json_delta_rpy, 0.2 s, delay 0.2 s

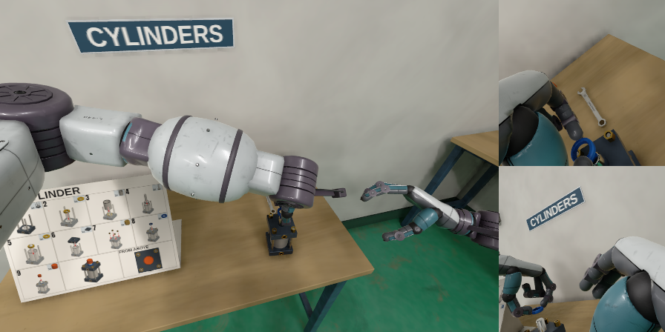R 507 -388 1050, 0 90 -43, 85 22 48, 88, tips 21 4 153, 30 112 155, 6 112 154. L 572 -139 1016, 0 0 -100, -100 0 0, 12, tips 25 -34 134, 27 -78 136, 9 -55 79. Base. Camera 172 -9 1506, 79 -7 -61, -9 -100 0

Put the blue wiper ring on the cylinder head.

{"left": {"position": {"x": 0.1, "y": 0.4, "z": 0.2}, "rotation": {"roll": 0.1, "pitch": 0.1, "yaw": 0.1}, "grip": 0.00}}
